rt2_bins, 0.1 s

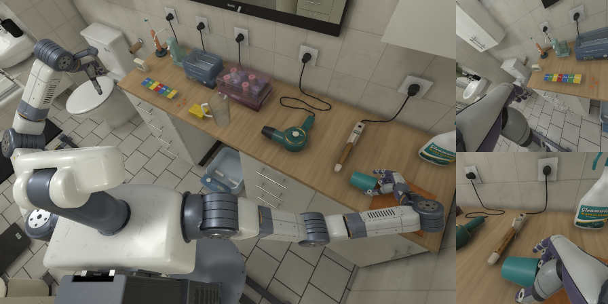R 253 -750 896, 38 52 -76, 80 -59 0, 57, tips 15 -2 125, 15 96 126, 6 43 74, -10 40 66, -22 39 60. L 615 253 1189, 0 0 -100, -98 -21 0, 96, tips 15 12 123, 21 -106 124, 4 -106 125, -13 -107 122, -28 -104 102. Base. Camera -94 -319 1756, 52 11 -85, -1 -99 -13

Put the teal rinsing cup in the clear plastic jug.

0 128 128 123 128 128 128 103 128 128 128 128 128 128 128 128 128 128 128 128 128 128 128 128 128 128 128 128 128 0 128 128 128 128 128 128 128 128 128 128 128 128 128 128 128 128 128 128
